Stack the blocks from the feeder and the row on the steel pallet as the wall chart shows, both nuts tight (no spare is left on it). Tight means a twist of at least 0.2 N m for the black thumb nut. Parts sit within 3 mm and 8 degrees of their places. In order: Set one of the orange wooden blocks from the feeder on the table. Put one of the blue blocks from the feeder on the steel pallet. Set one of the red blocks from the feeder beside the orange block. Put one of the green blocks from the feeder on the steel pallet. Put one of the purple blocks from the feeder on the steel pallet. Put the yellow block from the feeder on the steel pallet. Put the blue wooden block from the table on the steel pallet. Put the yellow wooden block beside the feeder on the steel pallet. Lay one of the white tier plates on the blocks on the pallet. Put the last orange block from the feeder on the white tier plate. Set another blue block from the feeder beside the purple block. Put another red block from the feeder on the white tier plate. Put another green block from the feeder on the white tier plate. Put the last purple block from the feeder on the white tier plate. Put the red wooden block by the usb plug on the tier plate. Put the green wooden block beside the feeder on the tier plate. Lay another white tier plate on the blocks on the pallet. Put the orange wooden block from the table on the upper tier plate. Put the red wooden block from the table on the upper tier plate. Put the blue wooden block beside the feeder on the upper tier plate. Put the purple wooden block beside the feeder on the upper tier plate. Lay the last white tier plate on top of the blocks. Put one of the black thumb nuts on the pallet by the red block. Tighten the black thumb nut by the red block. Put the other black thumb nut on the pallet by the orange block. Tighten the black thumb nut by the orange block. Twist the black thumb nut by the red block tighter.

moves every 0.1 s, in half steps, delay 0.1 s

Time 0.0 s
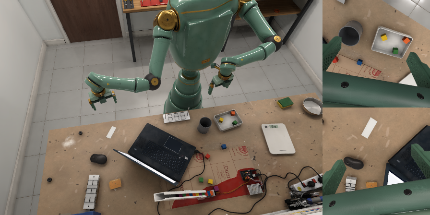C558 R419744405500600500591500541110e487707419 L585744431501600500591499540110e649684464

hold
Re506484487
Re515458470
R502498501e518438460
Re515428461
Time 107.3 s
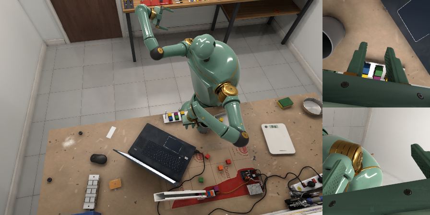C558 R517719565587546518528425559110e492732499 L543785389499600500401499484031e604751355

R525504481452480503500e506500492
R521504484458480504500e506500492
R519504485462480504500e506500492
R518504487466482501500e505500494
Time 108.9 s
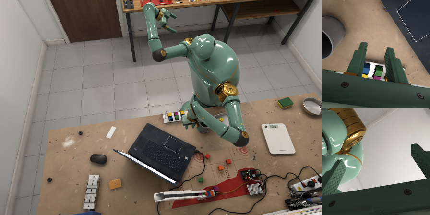C558 R526721558580558512505474597110e496731494 L543785389499600500401499484031e604750355

R504496502504504500500
R505494503511508501500
R508490502517514502500
R511484501522520500500e490502511
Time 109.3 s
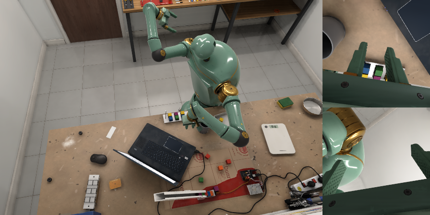C558 R526720558581558511509470595110e495732495 L543785389499600500401499484031e604750355

R513482502527524500500e488500514
R513480500533528501500e488500516
R516476499539532502500e486500520
R519472498545538500500e481504524
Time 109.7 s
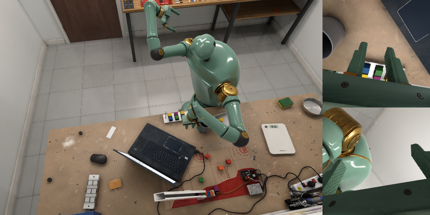C558 R529716558582557508526450583110e493732498 L543785389499600500401499484031e604750355

R520470496550542498500e479504530
R520468492555546496500e480506528
R521464488561550494500e480502530
R524462483565554494500e478506536
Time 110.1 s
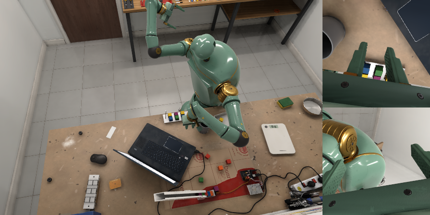C558 R533710556584554503547424545110e489732503 L543785389499600500401499484031e604750355

R521462479571558493500e477508538
R520462474575560488500e477508542
R516462468579562485500e478508545
R515460461582566483500e479508547
